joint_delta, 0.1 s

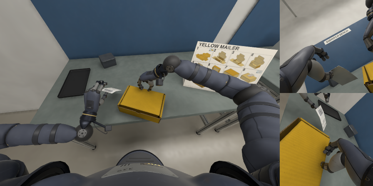R joints 73 38 -74 107 77 -62 1, 501 -34 92, 1 0 -100, 41 91 0, 27, tips 15 27 124, 23 69 126, 7 69 126, -10 40 66, -21 39 60. L joints 54 67 -107 137 -73 -80 115, 452 186 147, 94 -17 -31, -30 5 -95, 43, tips 15 -17 124, 24 -76 125, 6 -76 125, -10 -41 66, -21 -39 60. Torso joints 667. Base. Head 0 52. Camera 124 1 522, 62 0 -78, 0 -100 0

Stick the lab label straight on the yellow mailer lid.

R493502496497498504495508t500493501i501500500m499501500r500500500l500500501 L501499501499503501499499t500499501i500500500m500500500l499500500 B500500500
